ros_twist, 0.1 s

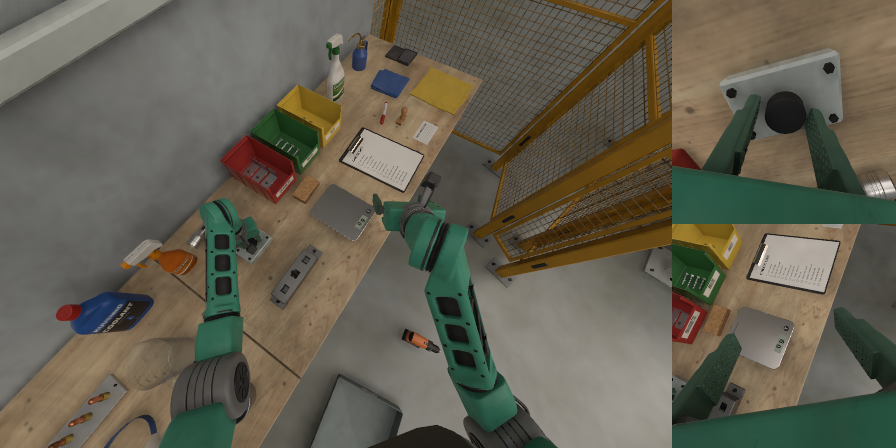R 457 -242 1223, 67 -22 -71, -31 -95 -1, 104. L 564 209 943, 0 0 -100, -18 98 0, 48. Base. Camera 253 -16 1726, 35 -11 -93, -29 -96 0

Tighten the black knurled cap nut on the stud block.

right_twist: {linear: {x: 0.000, y: 0.000, z: 0.000}, angular: {x: 0.00, y: 0.00, z: 0.00}}
right_gripper: {position: 0.104}
left_twist: {linear: {x: 0.000, y: 0.000, z: 0.000}, angular: {x: 0.00, y: 0.00, z: 0.00}}
left_gripper: {position: 0.011}
cmd_vel: {linear: {x: 0.000, y: 0.000}, angular: {z: 0.00}}
